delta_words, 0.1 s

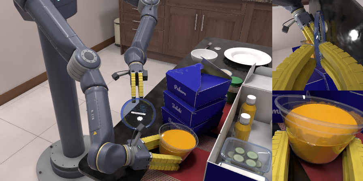R 115 636 648, 89 27 38, 39 0 -92, 94. L 4 568 868, 3 36 -93, -1 93 35, 6. Camera 660, 0 52 86, 100 0 0

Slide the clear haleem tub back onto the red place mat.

R right 1 near 3 tipaway 0 close 4 L left 4 down 31 away 4 tipaway 0 close 6
